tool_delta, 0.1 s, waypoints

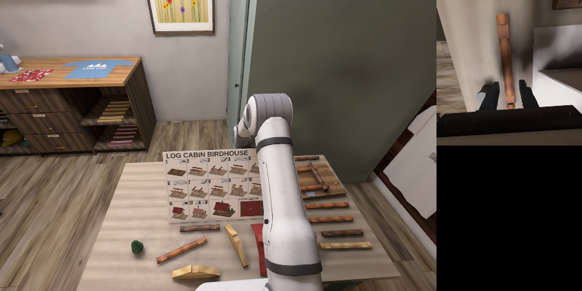R 103 748 670, 0 100 0, 9 0 -100, 36. Base. Head -4 42. Camera 793, 0 66 75, 100 0 0

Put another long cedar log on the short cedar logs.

R502499513500500499500 B500500500
